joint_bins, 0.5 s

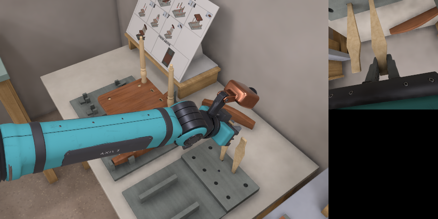R joints 35 25 84 14 17 -16, 894 -569 879, 70 -41 -59, 51 86 0, 18. Base. Camera 337 -621 1514, 61 30 -73, 44 -90 0

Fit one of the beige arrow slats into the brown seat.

121 104 134 104 145 156 1 128 128 128
